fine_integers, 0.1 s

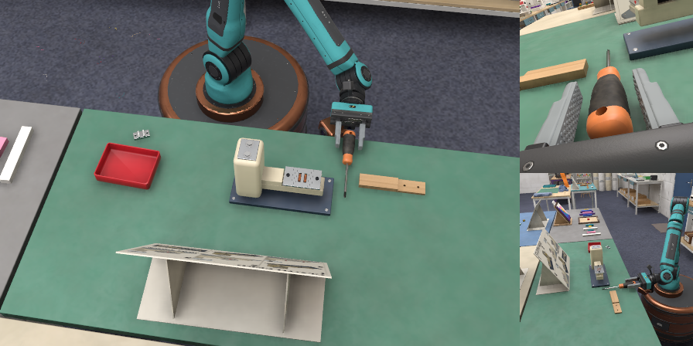R 565 437 26, 100 0 -5, 0 -100 0, 50. Camera 1518 351 1295, -54 -9 -83, -14 99 -2
56468,43661,2603,22719,12,21679,4986

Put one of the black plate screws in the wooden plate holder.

57136,43273,5692,23656,-1006,20269,4686
